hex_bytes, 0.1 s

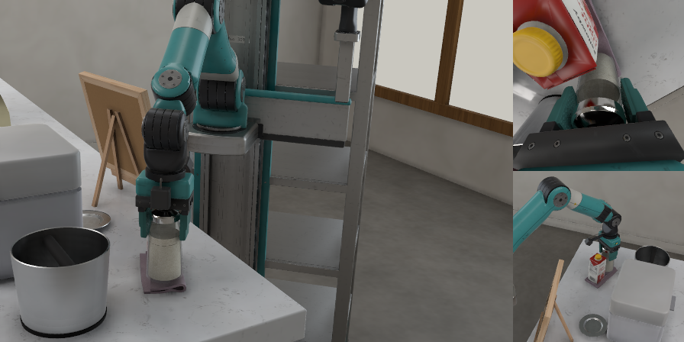R -142 494 1109, 0 100 0, 100 0 -7, 59. Camera 1524, 2 32 95, 100 -5 0

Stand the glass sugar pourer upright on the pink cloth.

7FD7FE8188008008007D1
